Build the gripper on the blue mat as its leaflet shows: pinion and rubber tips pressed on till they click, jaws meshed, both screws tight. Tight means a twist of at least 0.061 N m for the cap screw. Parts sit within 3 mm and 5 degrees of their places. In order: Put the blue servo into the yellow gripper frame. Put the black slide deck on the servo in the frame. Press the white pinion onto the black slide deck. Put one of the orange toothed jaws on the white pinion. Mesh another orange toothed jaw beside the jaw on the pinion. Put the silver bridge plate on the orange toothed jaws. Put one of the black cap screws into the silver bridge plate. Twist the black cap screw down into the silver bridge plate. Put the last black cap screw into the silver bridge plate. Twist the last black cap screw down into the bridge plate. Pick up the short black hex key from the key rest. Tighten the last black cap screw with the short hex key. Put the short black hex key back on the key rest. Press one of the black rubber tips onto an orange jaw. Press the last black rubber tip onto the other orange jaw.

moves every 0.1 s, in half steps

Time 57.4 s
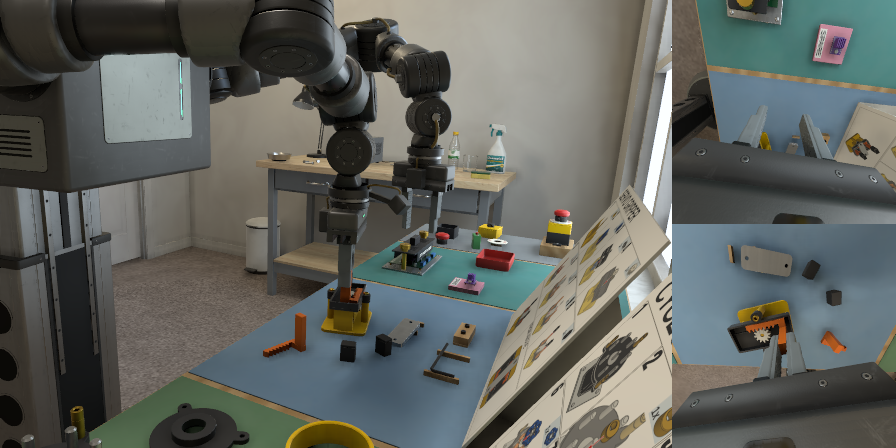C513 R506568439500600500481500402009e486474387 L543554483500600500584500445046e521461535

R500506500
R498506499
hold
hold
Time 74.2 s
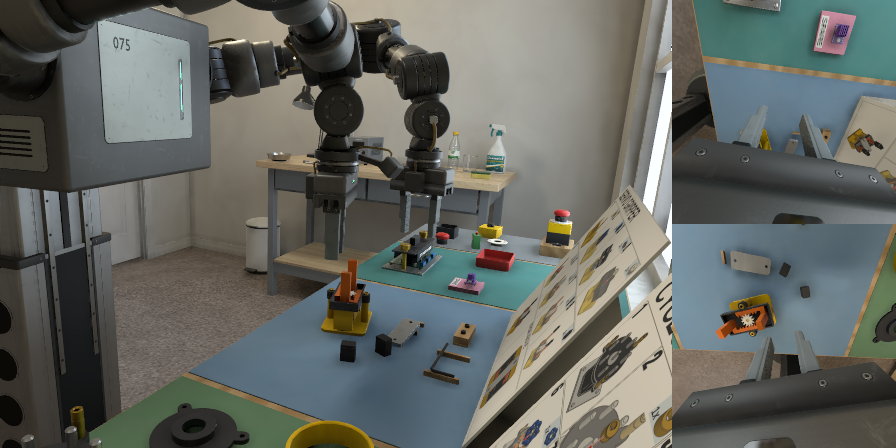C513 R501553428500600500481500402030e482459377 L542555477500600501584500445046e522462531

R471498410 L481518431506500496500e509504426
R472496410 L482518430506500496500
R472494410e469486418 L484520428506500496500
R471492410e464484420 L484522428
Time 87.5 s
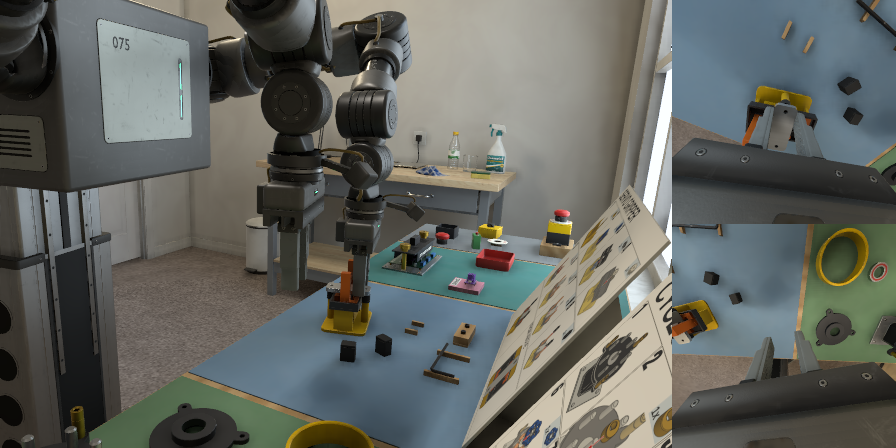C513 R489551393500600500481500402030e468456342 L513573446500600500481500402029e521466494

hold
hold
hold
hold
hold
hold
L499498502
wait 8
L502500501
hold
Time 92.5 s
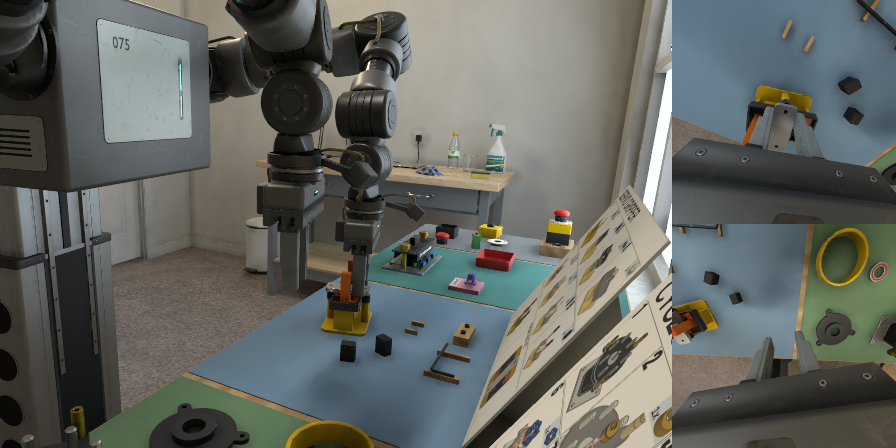C513 R489551393500600500481500402030e468456342 L513573446500600500481500402029e522467495

hold
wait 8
L499502502
hold
hold
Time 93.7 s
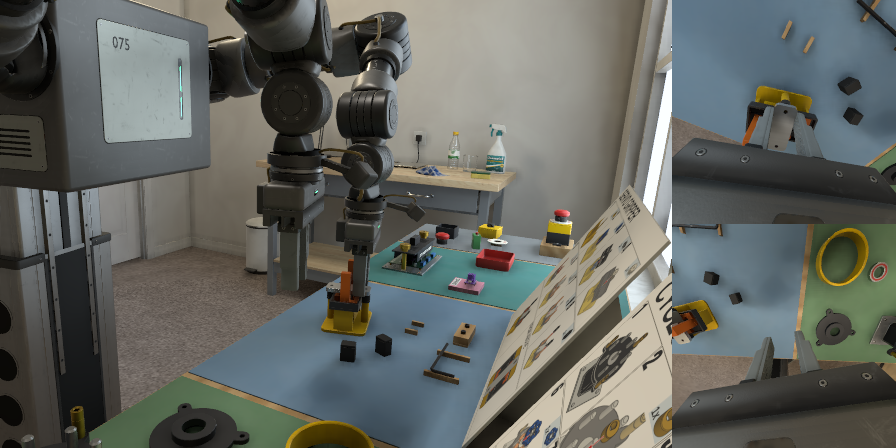C513 R489551393500600500481500402030e468456342 L513573446499600500481500402029e522467495

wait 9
L500504500
hold
L500506500
hold
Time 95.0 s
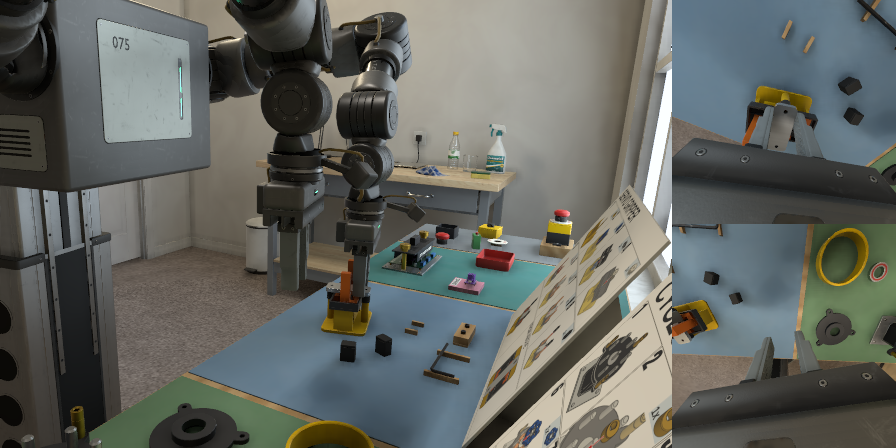C513 R489551393500600500481500402030e468456342 L513574446499600500481500402029e522467495

hold
hold
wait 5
L500502500499502497500
hold
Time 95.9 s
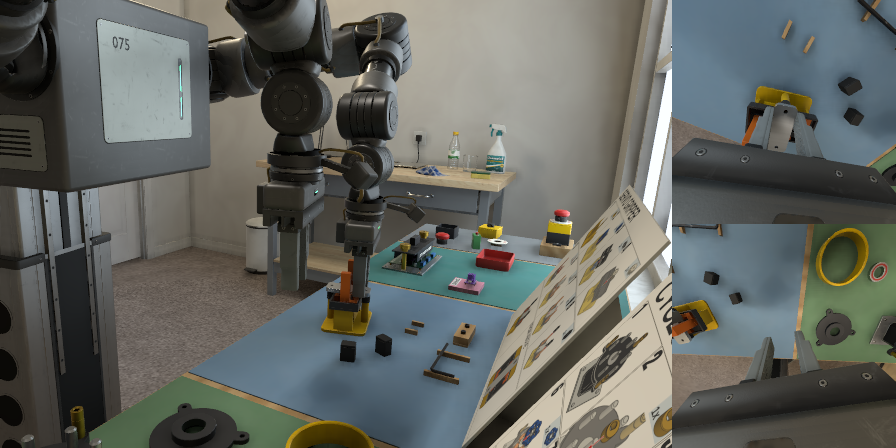C513 R489551393500600500481500402030e468456342 L513574446500600500480500402029e522467495

hold
L499502502500502500500
hold
hold
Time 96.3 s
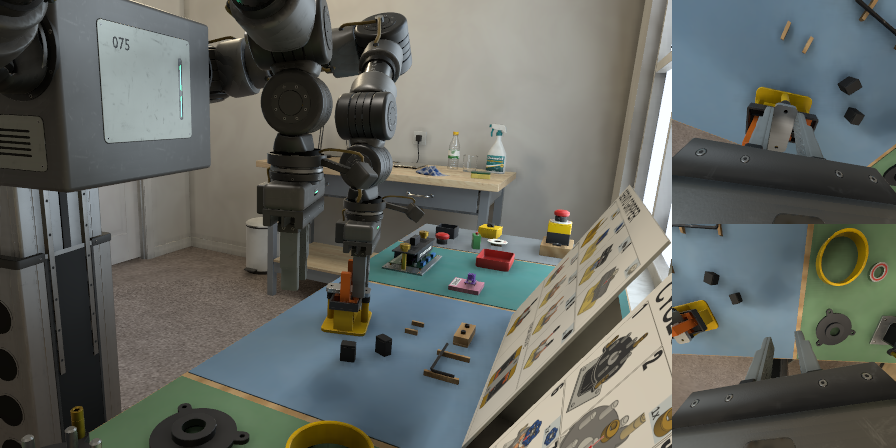C513 R489551393500600500481500402030e468456342 L513574446501600500479500402029e522467495

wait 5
L499502502502500501515
L501502503502498501508
hold
hold
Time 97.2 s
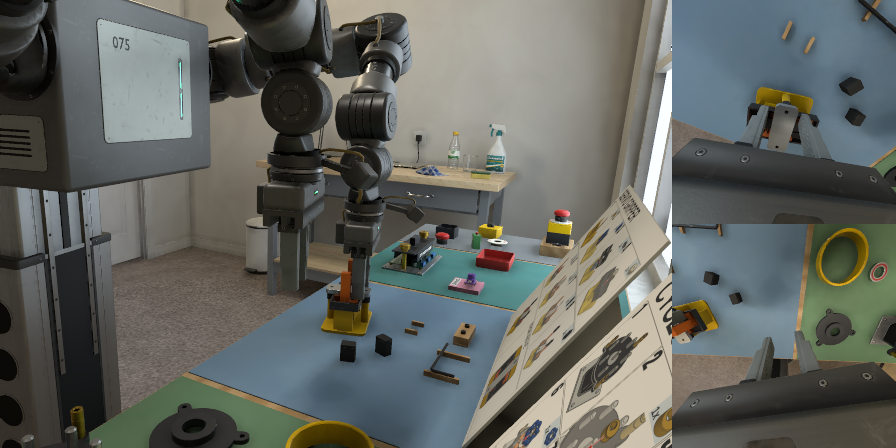C513 R489551393500600500481500402030e468456342 L514574447500600500480501402037e522467494

hold
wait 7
L505484498
L511470494498498499493e496472505
L526464494498490499500
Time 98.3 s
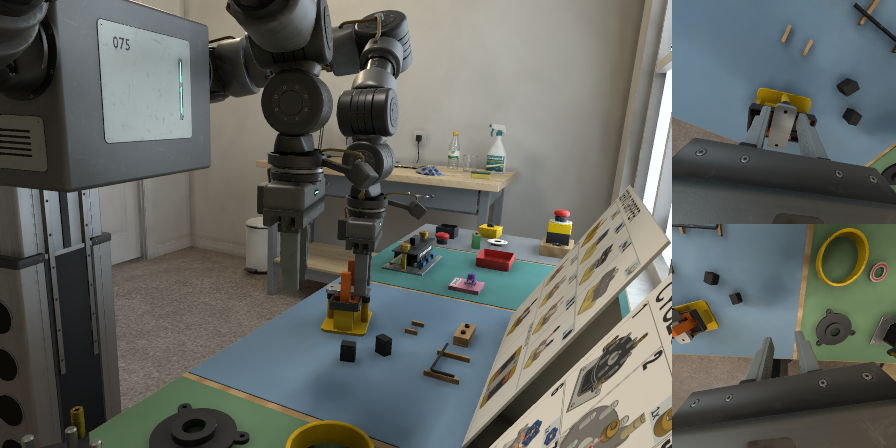C513 R489551393500600500481500402030e468456342 L515572446500600500480500402037e521465495

L536470496500480500500
L547476496500470500500
L549484492499462502500
L548490490500460500500
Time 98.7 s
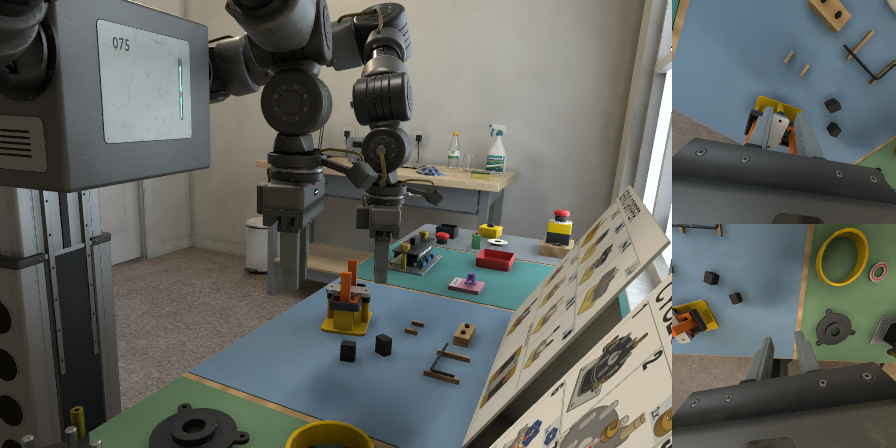C513 R489551393500600500481500402030e468456342 L524567445500600500502500400030e521463496

L544492488500460500488
L544496488500460500500
L545502491500458500500
L545510491500458500500
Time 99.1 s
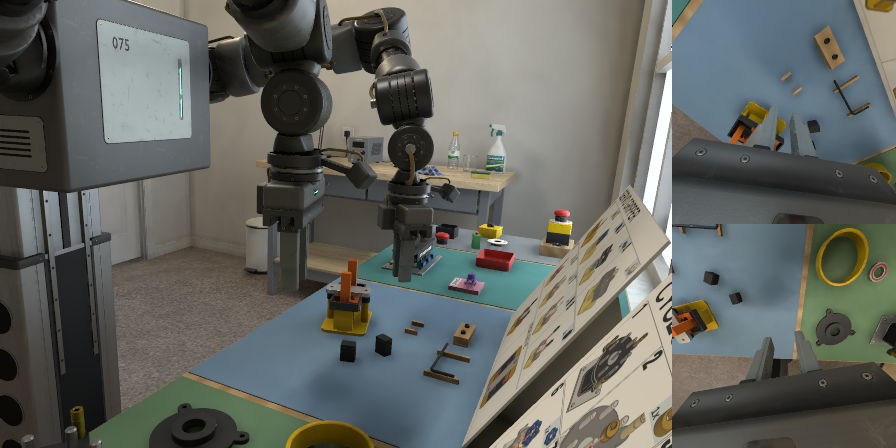C513 R489551393500600500481500402030e468456342 L531566443500600500525500403018e521465495

L544514488500460500500
L546516489500460500500
L547518491501460498500
L544520493501460498500
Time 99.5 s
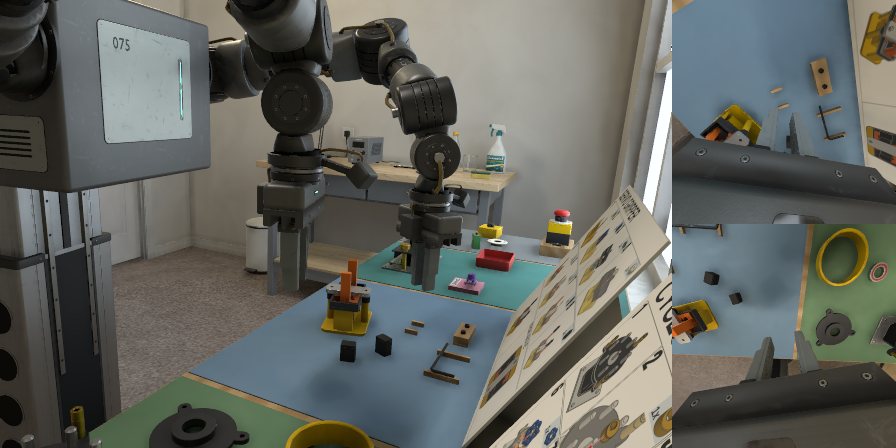C513 R489551393500600500481500402030e468456342 L540569441499600500550500413018e522470492

L544520494501460498500
L544520494500458500500
L544520494500458500500
L545518491500460500500
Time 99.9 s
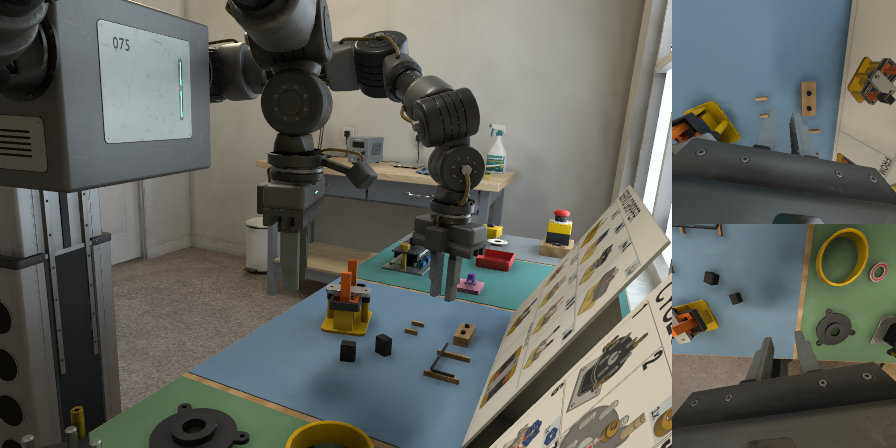C513 R489551393500600500481500402030e468456342 L549573440499600500572501431018e521477488

L545518491501460498500
L545522491501462498500
L540530493501466498500
L528530496498478499500
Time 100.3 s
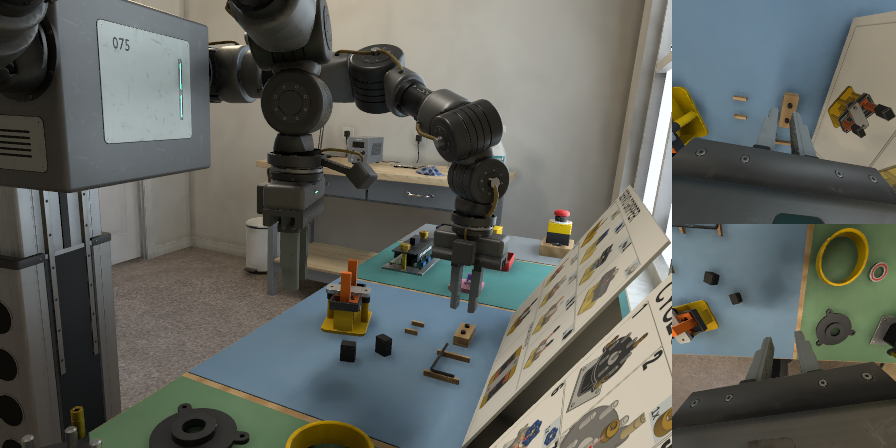C513 R489551393500600500481500402030e468456342 L557577438500600501587501451018e518484480

L512528498
L504520502
L498516499
L500508500
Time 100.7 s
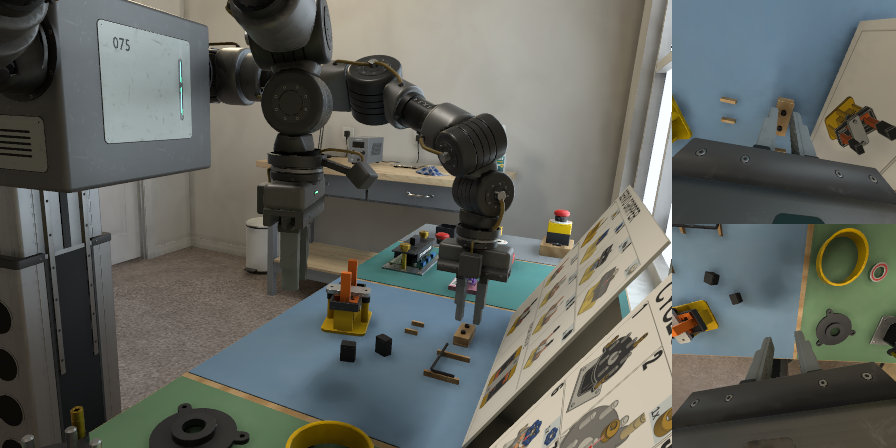C513 R489551393500600500481500402030e468456342 L559582438500600500589500455018e517488478

L498506499
hold
hold
hold
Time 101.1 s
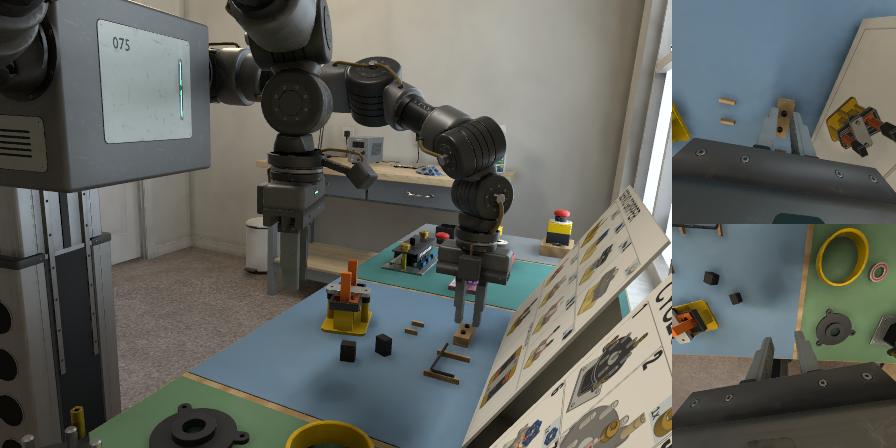C513 R489551393500600500481500402030e468456342 L558583438500600500589500454018e518489479

hold
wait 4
L500502500500500500496
hold
L500506500
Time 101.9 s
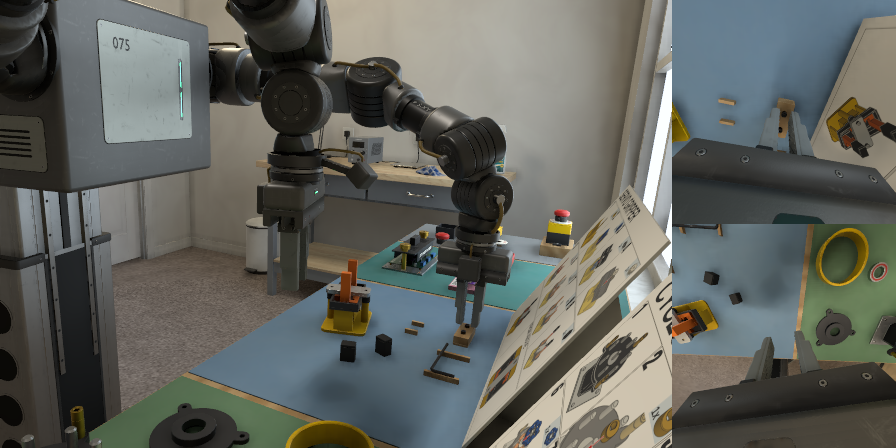C513 R489551393500600500481500402030e468456342 L558583438500600500589500454014e517489478

L500508500
L500508500
L500506500
hold
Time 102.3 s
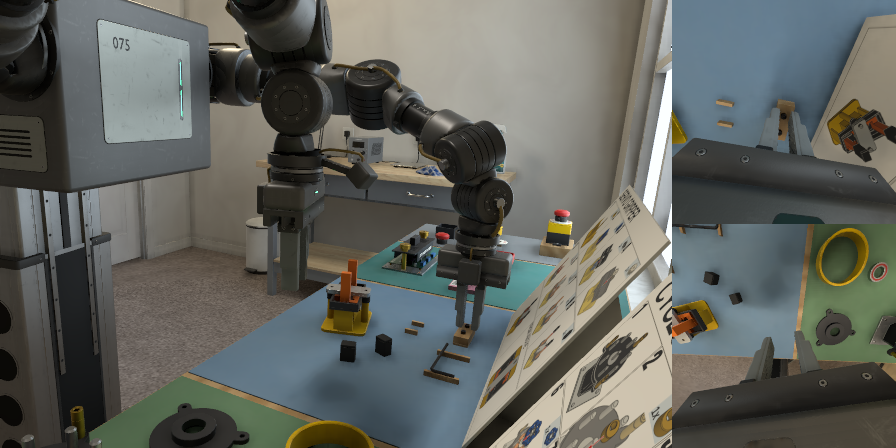C513 R489551393500600500481500402030e468456342 L559584438500600500589500455014e517490478

hold
hold
hold
hold
hold
hold
hold
L500502500
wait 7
L500504500500500500486
hold
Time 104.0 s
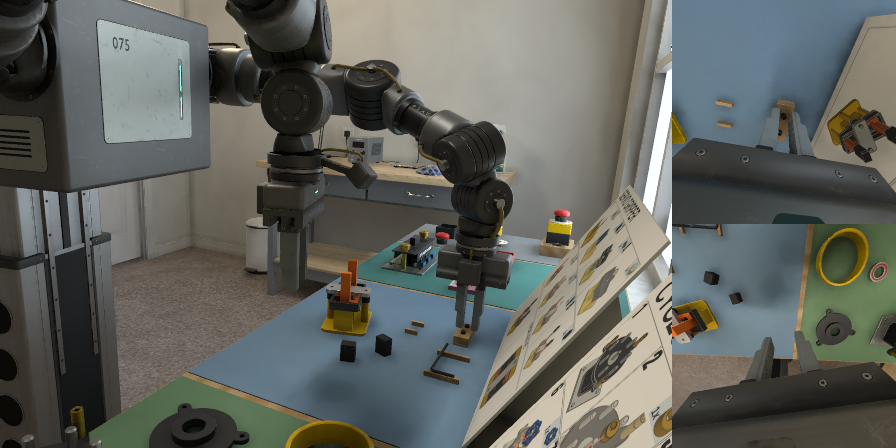C513 R489551393500600500481500402030e468456342 L559584438500600500589500455008e517490478

hold
hold
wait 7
L498492499
L497476501
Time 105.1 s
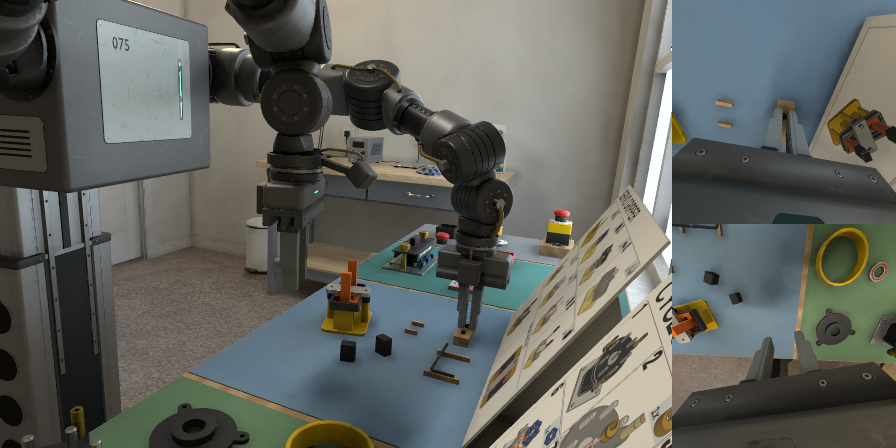C513 R489551393500600500481500402030e468456342 L558584438500600500589500454007e517490478

L500452500e508454512
L497436501500498500500
L487440501500490500500
L474456504500480500500
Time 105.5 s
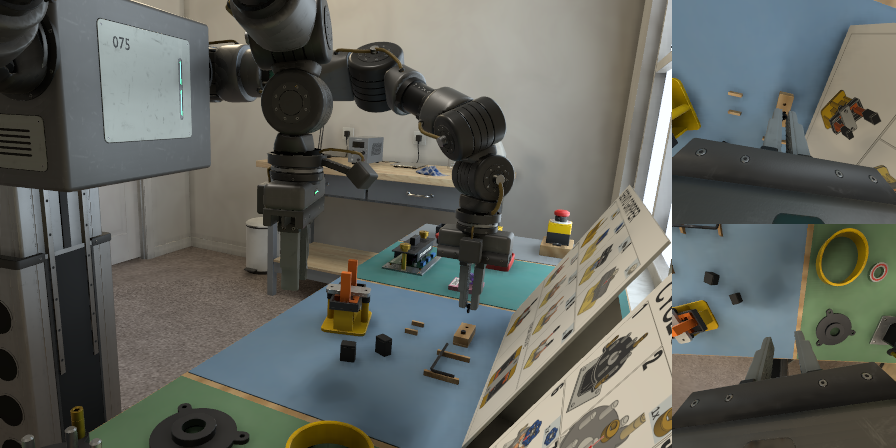C513 R489551393500600500481500402030e468456342 L558574438500600500590500456007e519481481

L462472508502470501500
L457478510501464503500
L450480510499462502500
L450478511500462500500
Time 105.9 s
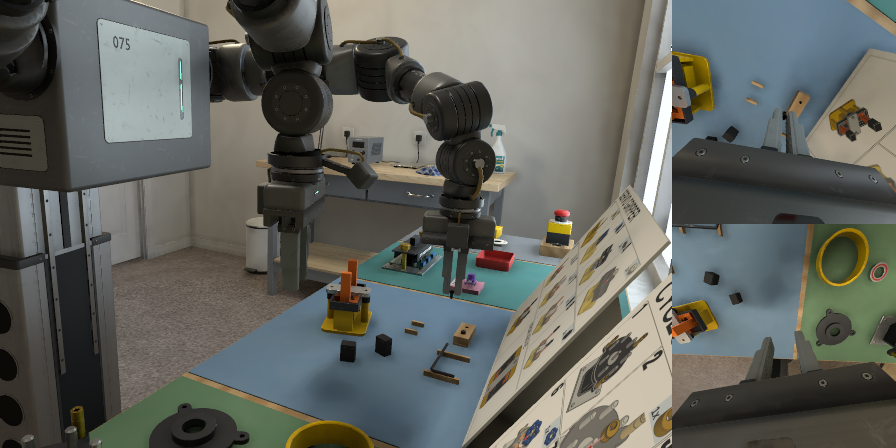C513 R489551393500600500481500402030e468456342 L550569440500600500597500478007e521478489

L449478509500462500500e508484534
L451480508500460500500e504476526
L451482508500460500500e502472520
L451484508499460502500e501472518
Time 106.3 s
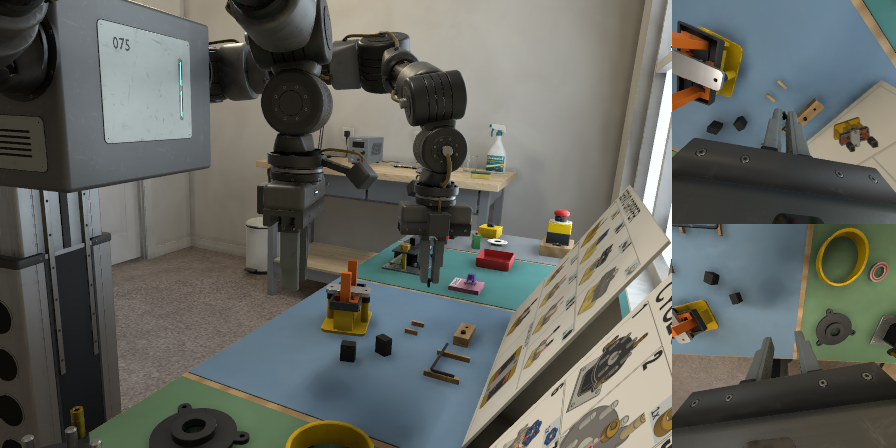C513 R489551393500600500481500402030e468456342 L540565441501600500600499503007e523474495

L451484508499462502500e501478518
L453488509501462503500
L454492511502460501500e502490516
L455496509500460500500e501488513
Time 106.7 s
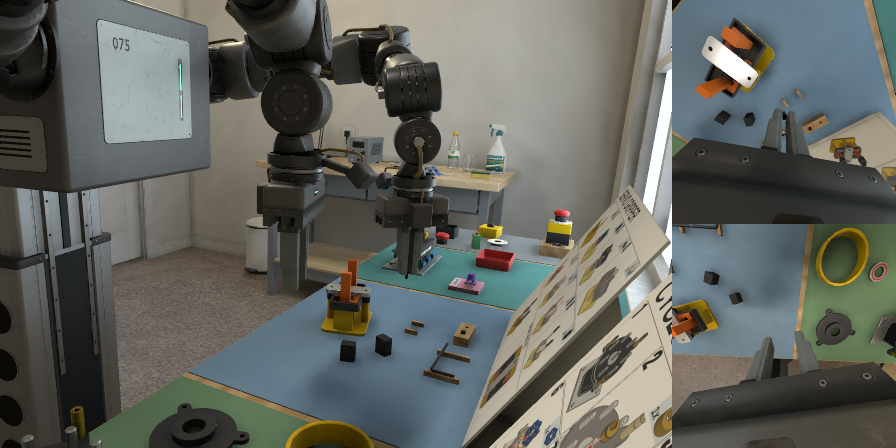C513 R489551393500600500481500402030e468456342 L531563443500600500596500529007e523470498

L457500510500462500500e501492509
L459504511499462502500e503502514
L459504511499460502500
L459506511499460502500
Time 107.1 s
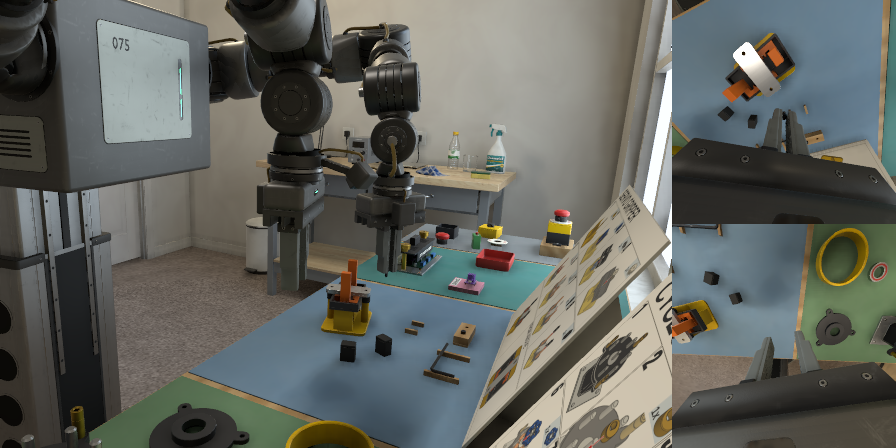C513 R489551393500600500481500402030e468456342 L523563445500600500585500553007e523470501

L458506508500460500500
L460508507502464501500
L474512504502476501500
L488518502
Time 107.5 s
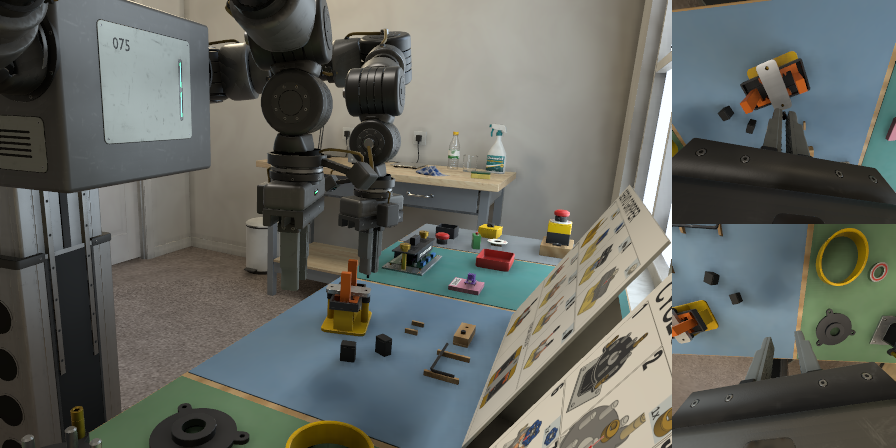C513 R489551393500600500481500402030e468456342 L516565446500600500570500572007e524474501

L497518501
L502514501
L502508501498500499500
hold
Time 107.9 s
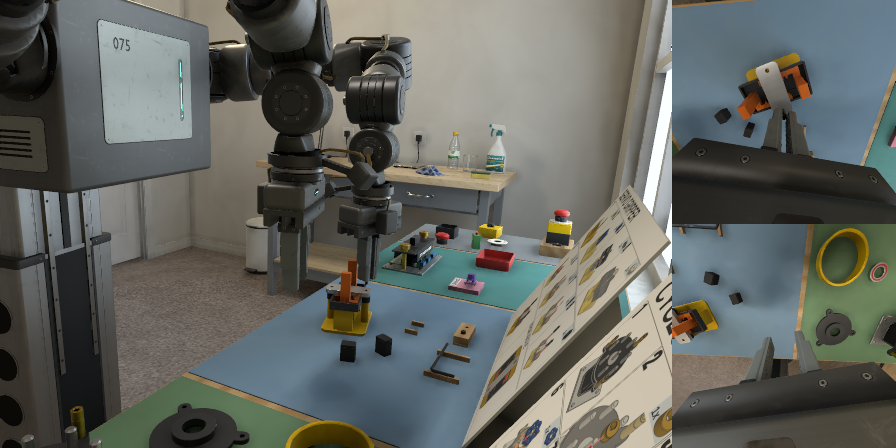C513 R489551393500600500481500402030e468456342 L516568446500600500570500572007e524475501

L498502499
hold
hold
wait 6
L500502500
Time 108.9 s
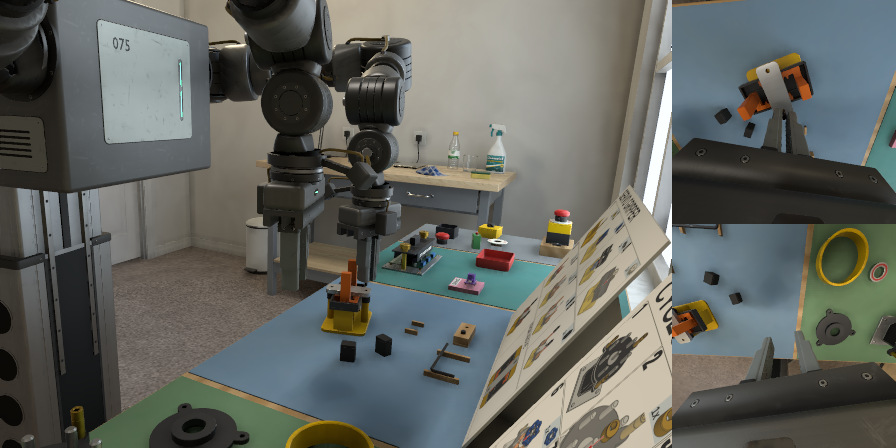C513 R489551393500600500481500402030e468456342 L516568446500600500570500572007e524475502

L499504497
L499506497
L497506497
hold
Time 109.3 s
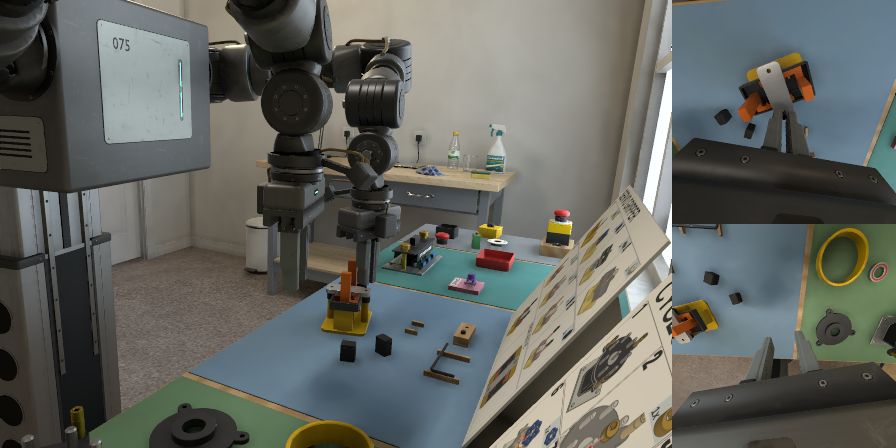C513 R489551393500600500481500402030e468456342 L515569446500600500570500572007e524476501

L498504499
hold
L500502500
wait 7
L502500501
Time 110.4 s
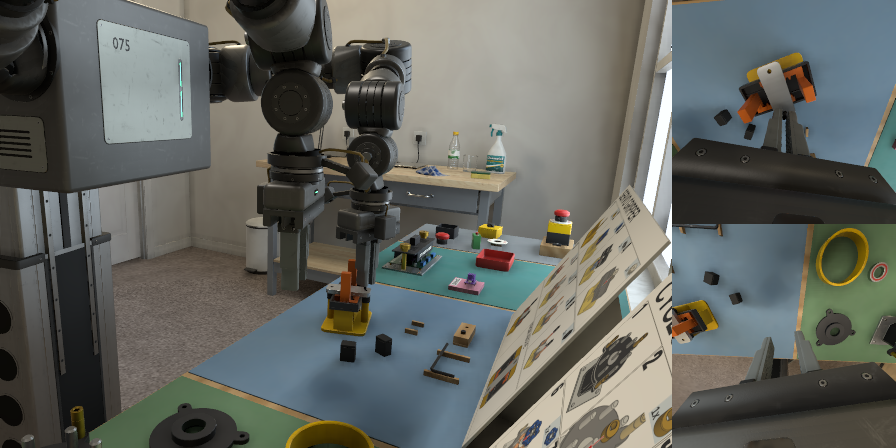C513 R489551393500600500481500402030e468456342 L515570446500600500570500572007e524477501

L501500503
L501502503
hold
hold
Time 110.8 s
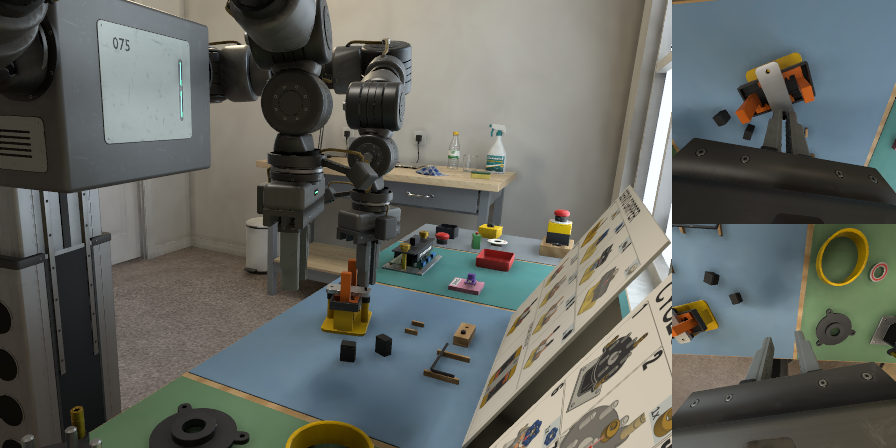C513 R489551393500600500481500402030e468456342 L516570446500600500570500572007e524477501

hold
L500498500
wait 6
L500500500
hold
hold
hold
L500500500
hold
hold
hold
L500502500
L502502501
L502502501
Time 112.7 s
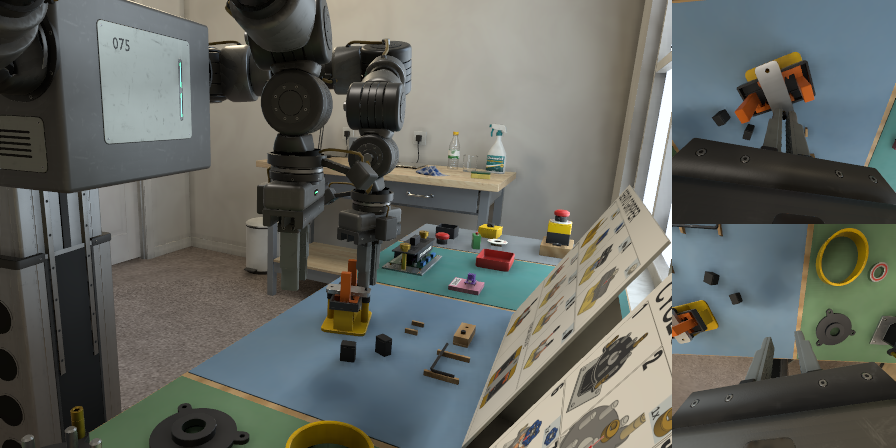C513 R489551393500600500481500402030e468456342 L516570446500600500570500572007e524477501

L502502501
hold
L500502500
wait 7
L498500499
hold
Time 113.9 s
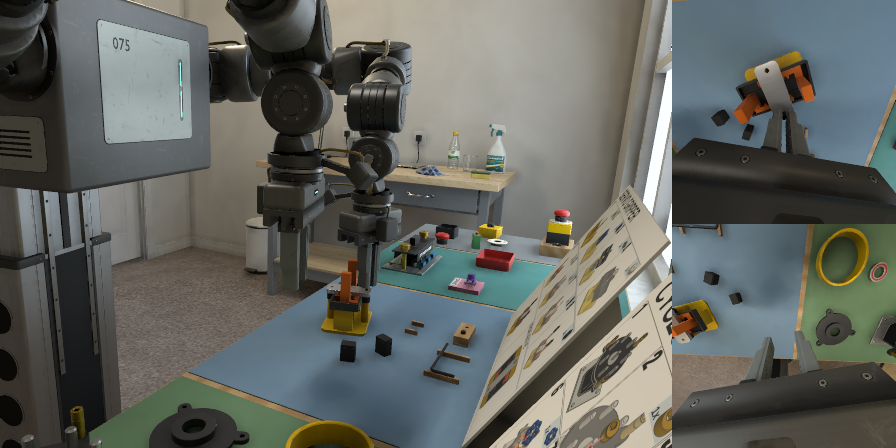C513 R489551393500600500481500402030e468456342 L516571446500600500570500572007e524477501

hold
L498500499
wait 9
L501500503
hold
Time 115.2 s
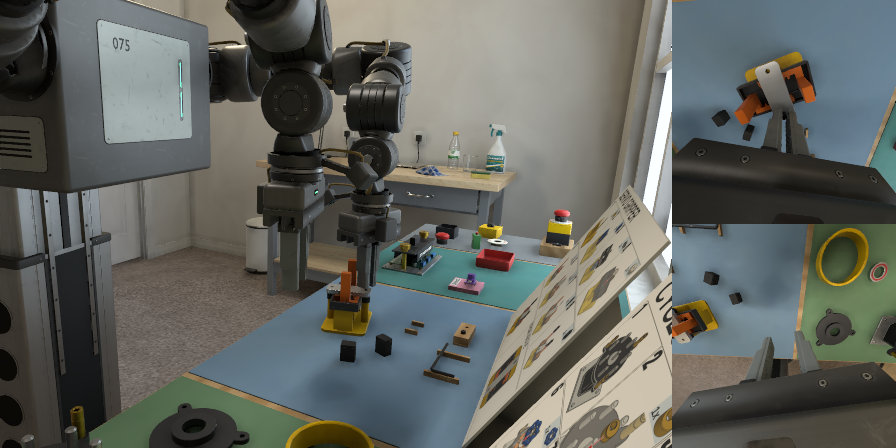C513 R489551393500600500481500402030e468456342 L516571446500600500570500572007e524477501

hold
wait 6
L498500499
hold
L499500497
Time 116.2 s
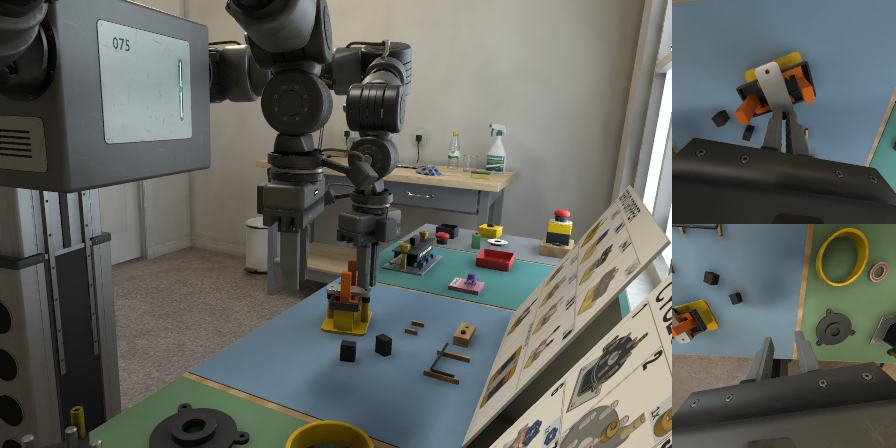C513 R489551393500600500481500402030e468456342 L516571446500600500570500572007e524477501

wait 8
L499500502
hold
hold
L499500502
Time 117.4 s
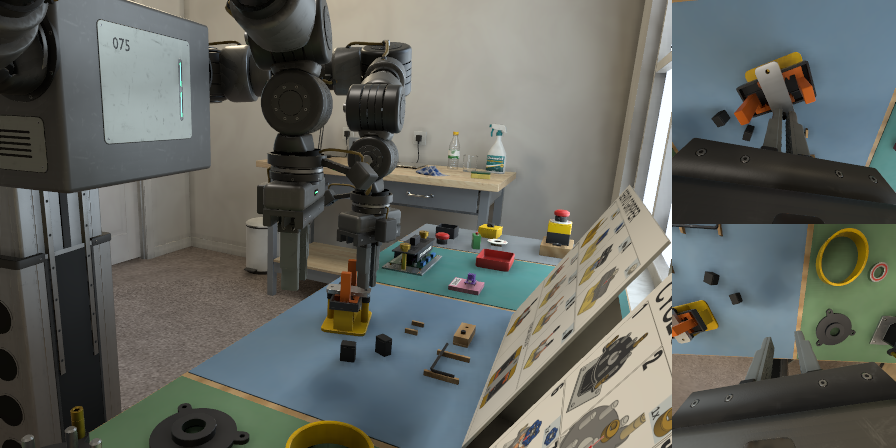C513 R489551393500600500481500402030e468456342 L516571446500600500570500572007e524477501

hold
hold
hold
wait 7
L499502497
